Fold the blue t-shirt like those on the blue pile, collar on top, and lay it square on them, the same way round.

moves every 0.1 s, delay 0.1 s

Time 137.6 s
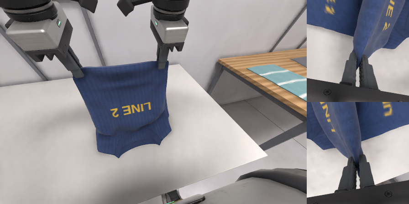C545 R504538328494596526475474593007e578484299 L449536315493597525524526407007e395488258 E486546

R496507518503500501500 L495507518504500501500
R495508518504500501500 L495507518
R495507518504500501500 L495507518503500500500
R496506518503500501500 L495507519504500501500
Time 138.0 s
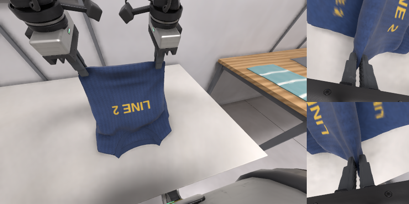C545 R502541336492595530476469592007e576486302 L447539323492595529524530408007e396490261 E486546

R496507518503500501500 L495507519504500501500e503502505
R495507518503500501500 L495507519503500501500e503502505
R495508518503500500500 L495508519e503504507
R495508519 L495509519502500501500
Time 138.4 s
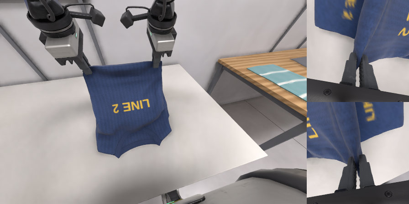C545 R500544344491594534476465591007e573488304 L445543331491594534524535409007e397492264 E486546

R495508518502500501500 L496509518503500500500
R496508517503500501500 L496508517503500500500
R496508516 L495508517502500501500
R496508517502500501500 L495508516502500501500
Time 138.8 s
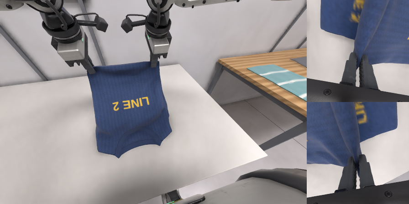C545 R498548352491593537476462589007e571491307 L443547339491593537524538410007e399494267 E486546

R496508516502500501500 L496508516502500500500
R496507514502500501500 L497507514502500500500
R498504508e496499501 L498505508
R500501503501500500500e498497499 L499501503
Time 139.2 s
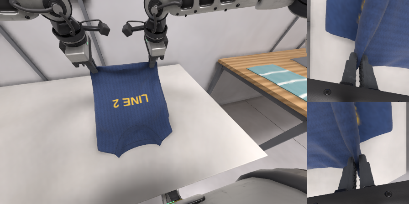C545 R497551358490592538477460589007e568492309 L442550345490592538523539411007e400497270 E486546

L500499500501500500500
hold
hold
hold
